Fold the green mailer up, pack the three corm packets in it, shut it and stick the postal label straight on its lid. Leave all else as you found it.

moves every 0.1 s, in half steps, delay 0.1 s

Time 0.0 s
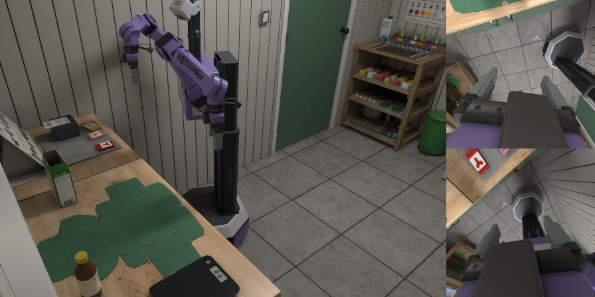C531 R395653664500600500477500597094e399606748 L494670545500600500477500597094e446598612

hold
Le514490507
Le538478519
Le559468528
Le571468533
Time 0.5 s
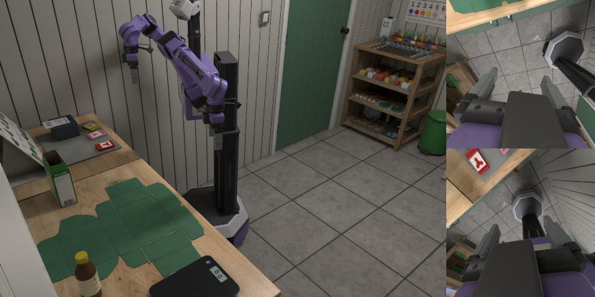C531 R395653664500600500477500597094e399606748 L494670545500600500477500597094e448597613

Le575470532
L486498504e558478530
L458500507500502500500e520488530
L417500516
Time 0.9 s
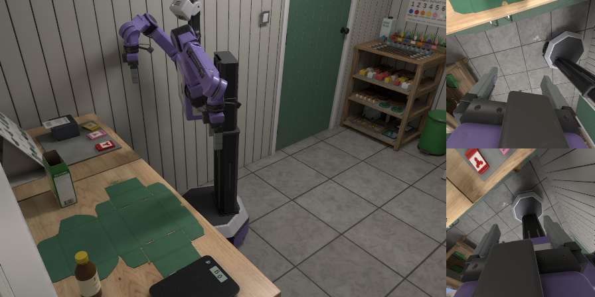C531 R395653664500600500477500597094e399606748 L493670545500600500477500597094e460591618

L375500527502502499500
L344498538502502499500
L333498543502502501500e434514563
L333498549e439518566
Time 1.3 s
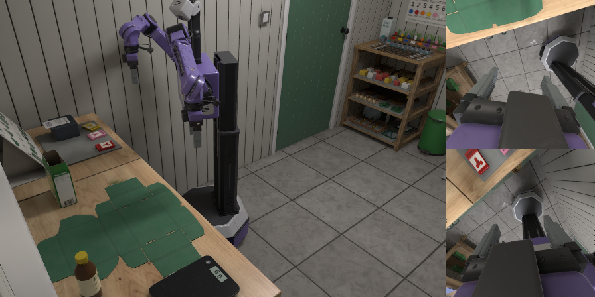C531 R395653664500600500477500597094e399606748 L471670550501600500478500598094e454591627

L335500555503502503500e447520566
L337500562502504501500e456522568
L339500570e472518565
L341500578502504501500e502504555
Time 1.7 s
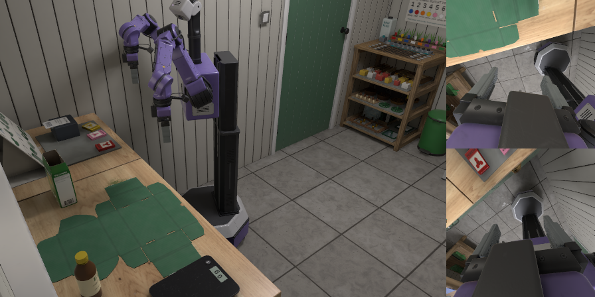C531 R395653664500600500477500597094e399606748 L438670561501600501480499598094e442596642

L345502587e533490537
L349502594503502503500e543484522
L355502601503502503500e537486513
L359500606503504503500e524492506
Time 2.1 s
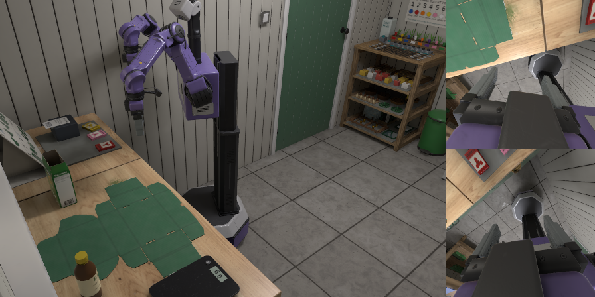C531 R395653664500600500477500597094e399606748 L414671574501600501481499598094e446595647

L362502612e515494500
L372502611e510494485
L389502602503502503500e503494479
L407502587e497496474
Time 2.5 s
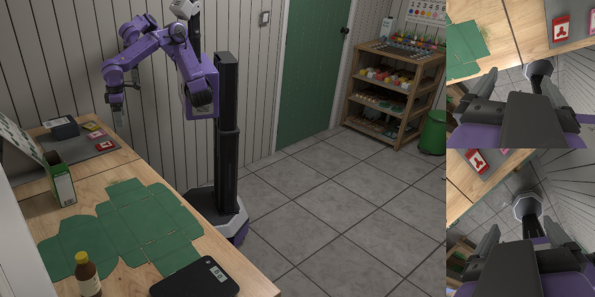C531 R395653664500600500477500597094e399606748 L388671595501600502483499598094e449594647

L427500567e490500480
L446500547
L470500527
hold
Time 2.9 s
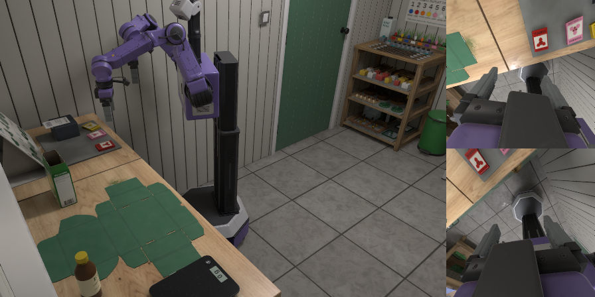C531 R395653664500600500477500597094e399606748 L378671604500600502483498599094e447594645

hold
hold
hold
hold
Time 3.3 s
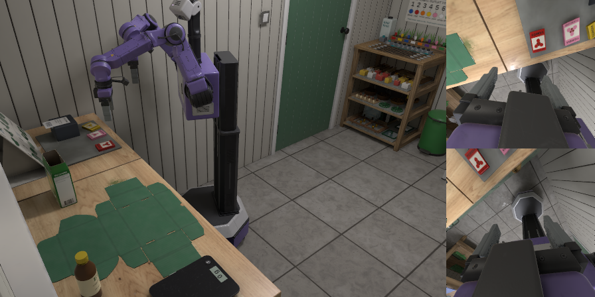C531 R395653664500600500477500597094e399606748 L377671605500600503483497599094e447594645

B500500501
B500500505
B500500511
B501500518
B501500524
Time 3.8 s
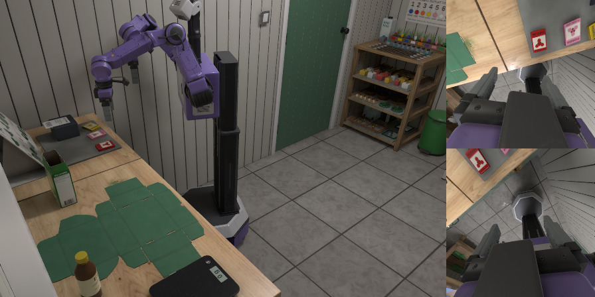C531 R395653663500600500476500597094e398606747 L378671604500600503482497598094e447594644

L501500498 B501500530
B501500536
B501500542
L502500499 B501500547
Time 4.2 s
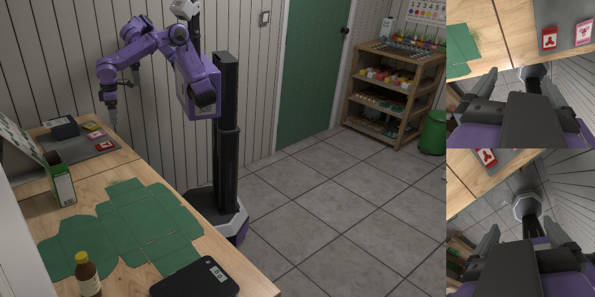C531 R398653657500600500468500595094e394606740 L386671596499600503474497597094e452594642

R501500498 B501500552
B502500558
B502500563
B502500567
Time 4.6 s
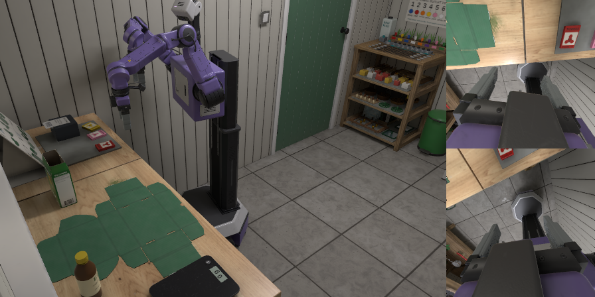C531 R405653645500600500455500589094e389606727 L401671583499600503460497592094e460594639

L502500499 B502500571
B502500575
B502500578
B502500581
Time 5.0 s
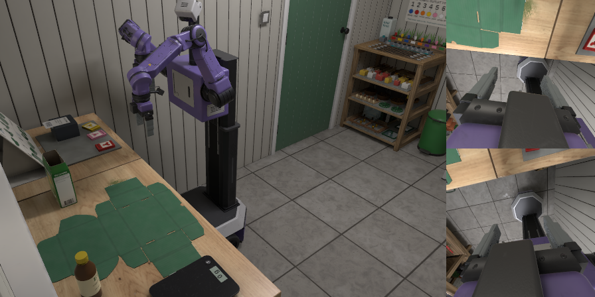C531 R416653631500600500438500578094e384606708 L425671570498600502443497582094e471594636

B502500584
L502500499 B503500587
B503500588
B503500590
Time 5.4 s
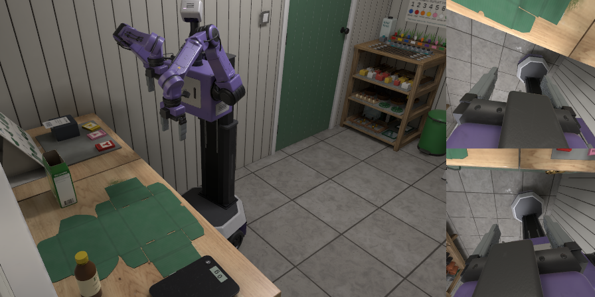C531 R433653618500600500421500562094e383606686 L456671561498600502425497566094e486594636

B502500590
R502498501 B502500591
L501498502 B502500591
B503500591
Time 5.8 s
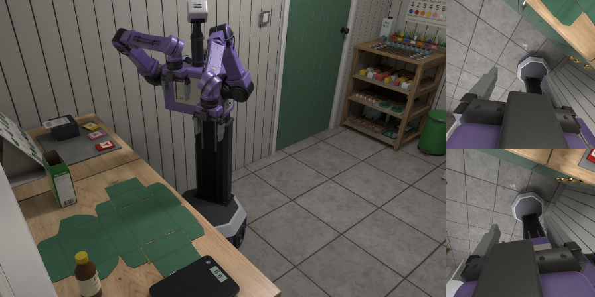C531 R454653609500600500408500540094e389606662 L491672560497600501411497545094e500594640

B503500590
B503500589
B503500587
B502500584
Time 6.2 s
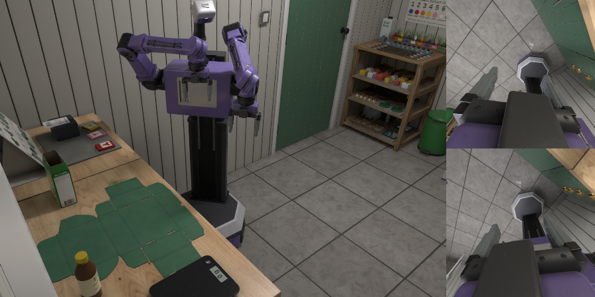C531 R477653606500600500401500515094e401606640 L525671567497600501402497521094e514594647

B502500582
B502500579
R498500501 B503500575
B502500571
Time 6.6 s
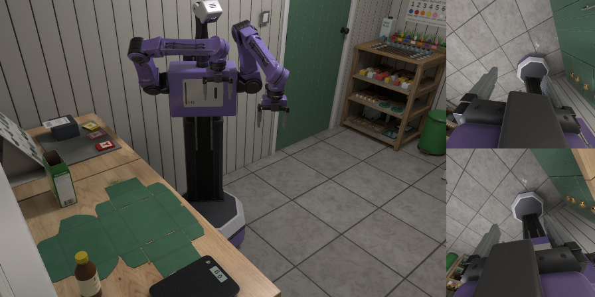C531 R498653608500600500400500491094e416606623 L554671582497600500400497497094e524594656

B502500567
B502500563
L498498501 B502500558
B502500553
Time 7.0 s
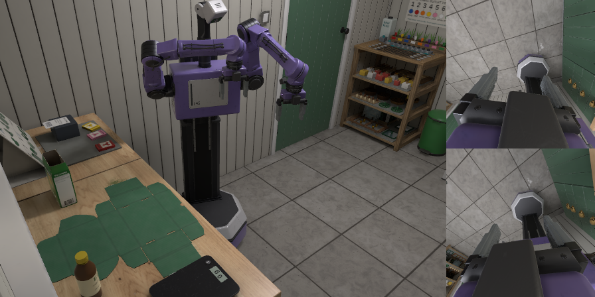C531 R516653614500600500405500470094e434606610 L577671601497600499403497476094e532594668

L498500499 B501500547
B501500542
R498500501 B501500536
B501500530
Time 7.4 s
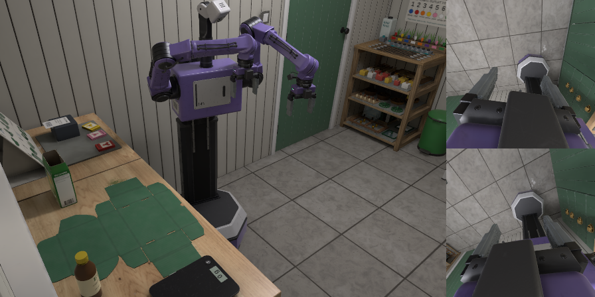C531 R525653619500600500409500459094e443606606 L587671613497600499407497464094e534594673

L499500498 B501500524
R498500499 B501500518
L497500497 B501500511
hold
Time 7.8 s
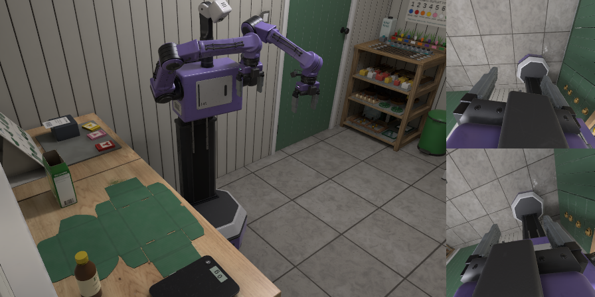C531 R531653622500600500412500452094e449606604 L593671621497600499409497458094e536594677

B504500501
B513500500
B524500500
B534500500
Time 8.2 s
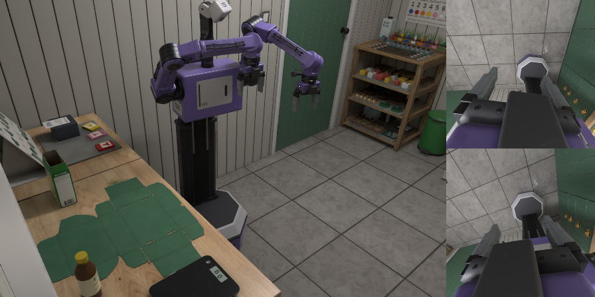C531 R531652622500600500412500452094e451606602 L593671620498600498410497457094e537594676

B544500501
L503502495 B553500501
B559500501
B564500500
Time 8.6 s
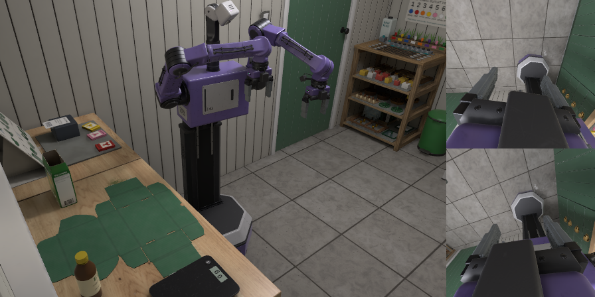C531 R540653606500600500412500452094e459606587 L602671605497600499410497457094e545594661

B569500500
B572500500
B573500500
B572500500
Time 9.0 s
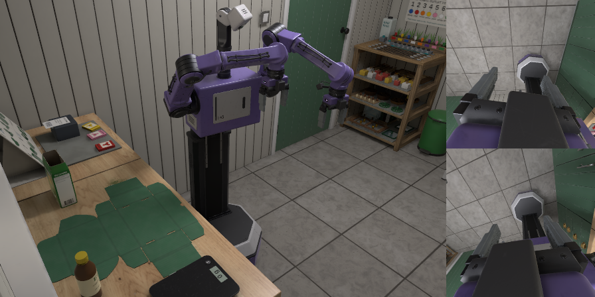C531 R554653582500600500412500452094e472606563 L615671581497600499410497457094e558594637

B569500500
B564500500
B559500500
B552500500
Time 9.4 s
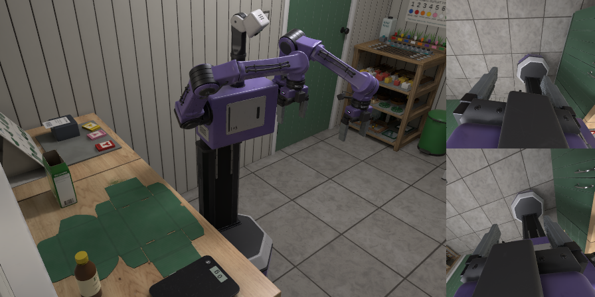C531 R568653557500600500412500452094e486606538 L630672555497600499410497457094e572594612

B544500500
B534500500
B524500500
B513500500
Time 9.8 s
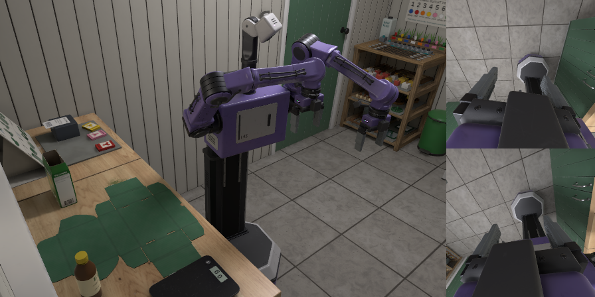C531 R577653540500600500412500452094e495606521 L639672539497600499410497457094e581594596

B504500498
B500500492
B500500484
B502500476
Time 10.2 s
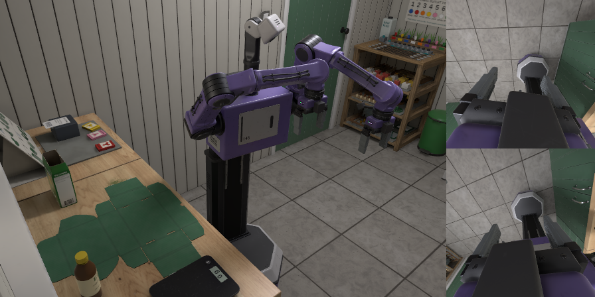C531 R578653538500600500412500452094e496606519 L640671536497600499410497457094e583594593

R498500494 B503500469
B503500462
L499500498 B503500455
B504500448
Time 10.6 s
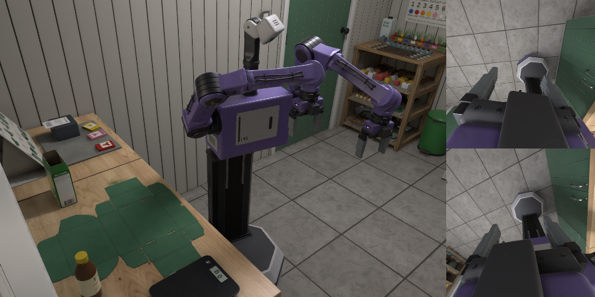C531 R571653531500600500408500461094e487606521 L633672523497600499406497466094e581594584

B505500442
L497500497 B506500437
R499502496 B506500431
B506500426
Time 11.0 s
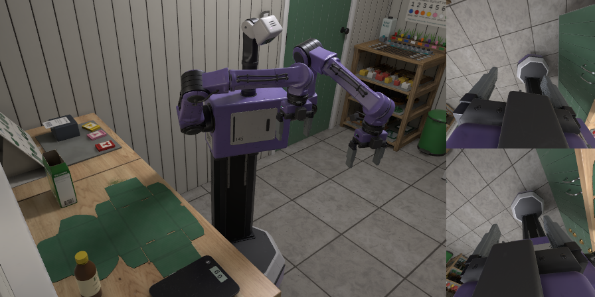C531 R560652524500600500403500475094e477606525 L620671507497600499402497480094e578594576

B507500422
B507499419
B507499415
B507499413
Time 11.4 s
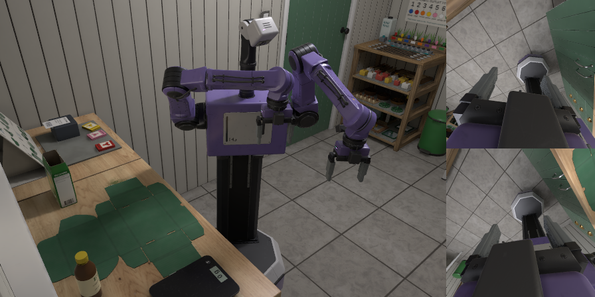C531 R542653515500600500400500496094e460606534 L596671485497600500400497502094e571594562

B508499412
B508499411
B508499411
B507499412
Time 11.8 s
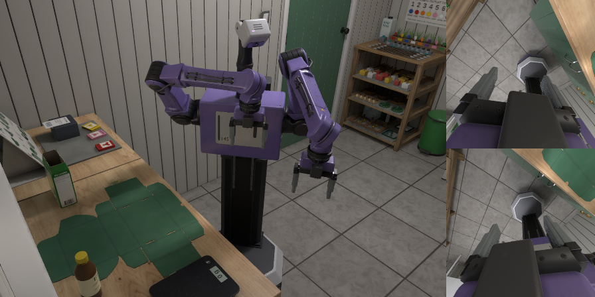C531 R519653510500600500402500521094e445606549 L565671468497600501404497527094e559594548

B507499414
B507499416
B507499418
B507499422
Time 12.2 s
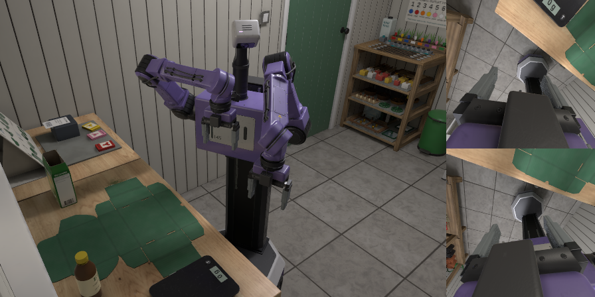C531 R496653511500600500411500545094e434606567 L530671459498600502413497550094e544594538

B506499426
B506499431
B505499435
B505500441
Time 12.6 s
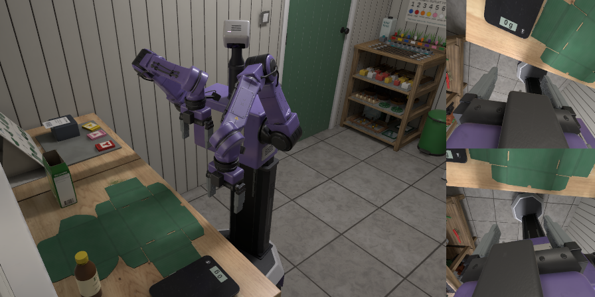C531 R477653516500600500422500563094e429606585 L499671458498600502426497567094e530594533

B504500448
B504500455
L502500499 B503500461
B503500468
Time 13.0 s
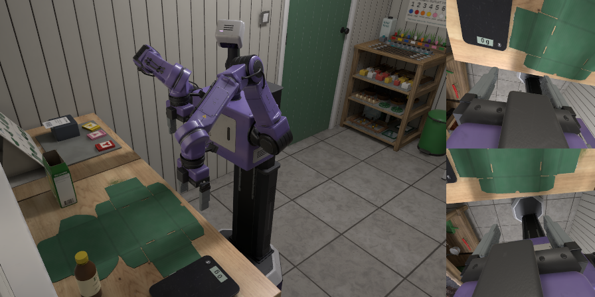C531 R464653523500600500433500574094e427606598 L477671462498600502437497578094e519594531

L504500499 B502500476
R502500499 B501500485
L504500499 B500500492
hold
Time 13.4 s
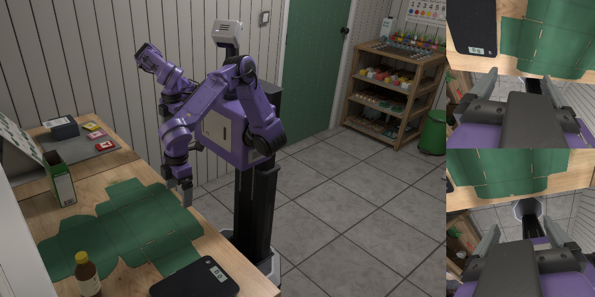C531 R458653526500600500438500579094e427606604 L467672465499600502443497582094e514594530

hold
hold
R500500500
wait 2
R500500500
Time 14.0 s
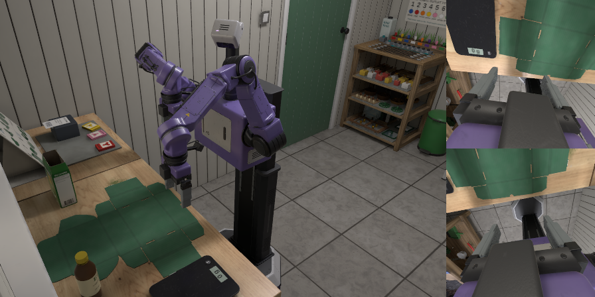C531 R458653527500600500439500579094e427606604 L467671465498600502444497583094e514594530

R497500497498502501500
R491502490495504503500
R483502482490508509500
R474502472485514512500
R465500462477518516500e506492507
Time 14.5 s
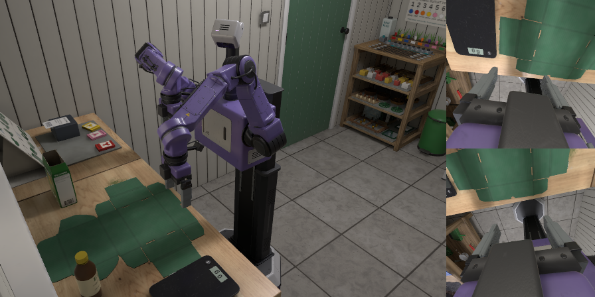C531 R457653525498600497441501580094e427606604 L467671465498600502444497583094e514594530

R456498452470522518500e507490511
R448492444463524522500e507488512
R444486436456528522500e507490512
R440476429450528522500e508488514
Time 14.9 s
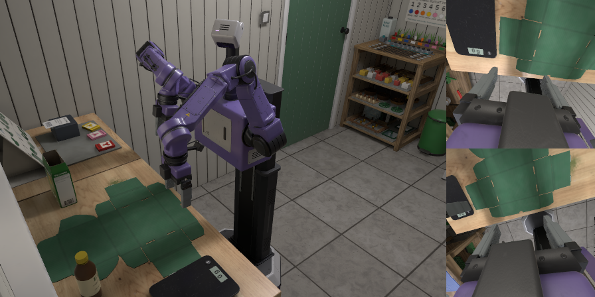C531 R450653517486597482451509587094e428605605 L467671465498600502444497583094e514594530

R438466422444528521500e510488516
R439452419437526519500e511486518
R445440418432522516500e511486520
R453430419426516511500e512484522
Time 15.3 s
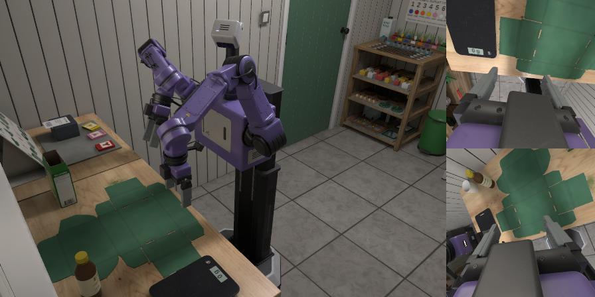C531 R439648503469584456464532587094e430603607 L467672465498600502444497583094e514594530

R467422422425508506500e513484524
R483416430425498499500e513484525
R502416437428488494500e513484525
R521420449433478489500e516484527
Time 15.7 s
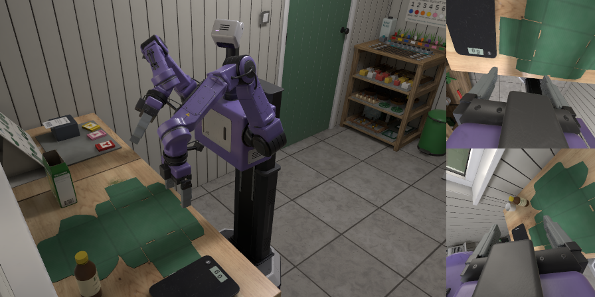C531 R432635489462556427468566568094e432600611 L467671465498600502444497583094e514594530

R539430461441468483500e517484526
R557442474453460478500e516486527
R572458489466450474500e513488525
R588476503480442472500e504494522
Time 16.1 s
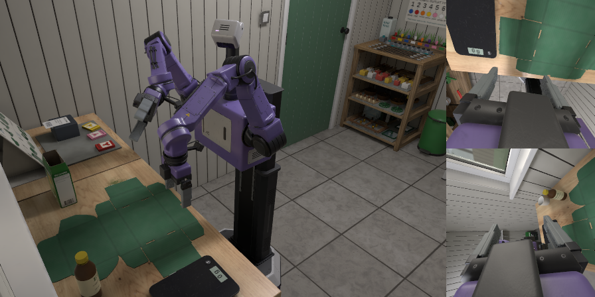C531 R438622481480528406467588533094e435597615 L467672465498600503444497583094e514594530

R597494515495434472500e490502517
R603510528506428476500e472512510
R598528542518424483500e457522501
R584544558528426490500e450530499
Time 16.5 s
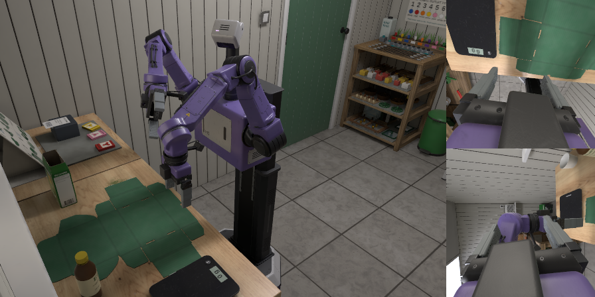C531 R455619483520521404474595516094e434597618 L467671465498600502444497583094e514594530

R559562573539432498500e447534496
R529580583547442506500e448538498
R499594589554452515500e449538497
R468604589558464522500e453538496
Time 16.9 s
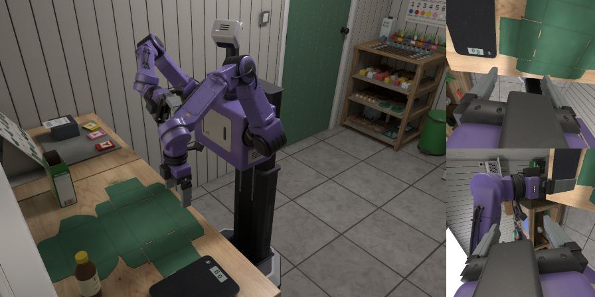C531 R467631497559541430467591526094e423604618 L467671465498600502444497583094e514594530

R441606588562476529500e458538497
R417604584561488535500e462538498
R399598579558496540500e465536499
R387588574553504542500e468534498
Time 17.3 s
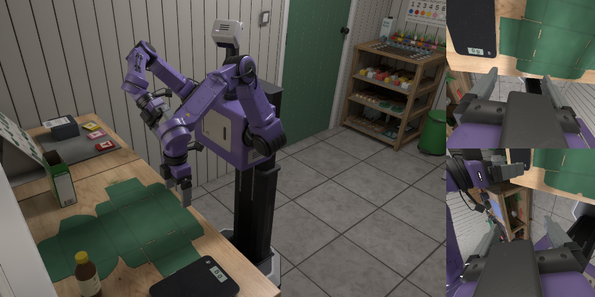C531 R458647510559568456450573546094e418609618 L467672465498600503444497583094e514594530

R379578568549510543500e471530500
R378566562545516544500e475528500
R381554557539518543500e479526499
R389542550534518541500e482524501
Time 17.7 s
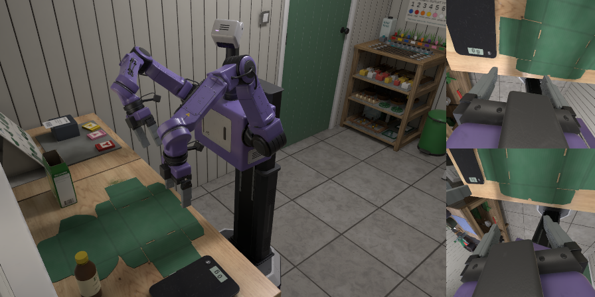C531 R437661522537590478438542566094e412615618 L467671465498600502444497583094e514594530

R400532543526518536500e486520502
R413522538521518532500e488516501
R427516530517516526500e490514501
R444510523514512521500e492510500
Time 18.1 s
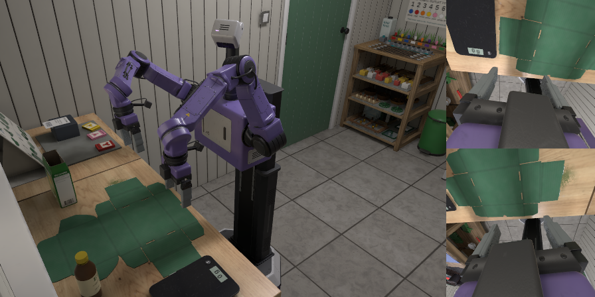C531 R419668530513599491440515578094e409619619 L467672465498600502444497583094e514594530

R461506517509508516500e496506499
R480504510e498504501
hold
R498500501
